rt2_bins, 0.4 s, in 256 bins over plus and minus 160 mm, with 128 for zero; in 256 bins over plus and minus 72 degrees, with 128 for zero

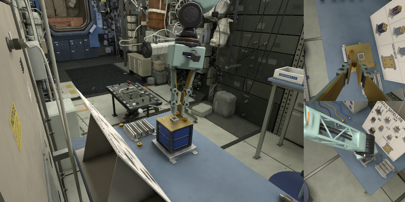R 829 -303 974, 20 12 -97, 93 -33 15, 16. Camera 1262 250 1327, -45 -79 -42, -87 50 -1

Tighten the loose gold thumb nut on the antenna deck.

0 128 128 128 138 139 66 237
